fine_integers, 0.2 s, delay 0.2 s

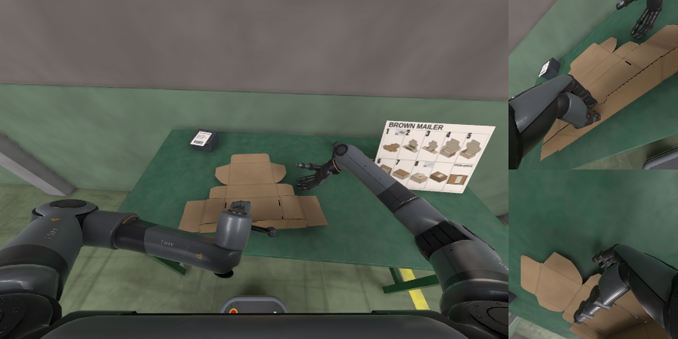R 617 -204 75, 14 97 -20, -3 -20 -98, 96, tips 17 -13 122, 29 106 123, 6 107 125, -18 107 121. L 375 30 102, -5 0 -100, -100 -3 5, 0, tips 17 -39 124, 24 -53 125, 6 -54 124, -13 -53 121. Base. Head 0 49. Camera 129 0 666, 66 0 -75, 0 -100 0
61653,-20423,7521,-17719,1271,-1019,9600,1711,-1303,12184,2908,10618,12341,560,10666,12481,-1801,10729,12133,37502,3026,10192,22288,-21622,-524,0,1660,-3922,12368,2400,-5314,12529,560,-5377,12377,-1310,-5296,12100,0,0,0,-16,8522

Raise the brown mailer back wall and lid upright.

61623,-20411,7544,-17721,1268,-1020,9600,1740,-1276,12229,2907,10640,12333,560,10645,12475,-1792,10661,12115,37994,3017,13424,21935,-21290,-1215,9,1976,-6123,11438,2300,-4002,12000,560,-5000,12186,-1308,-4884,11960,-2,0,3,-46,8537
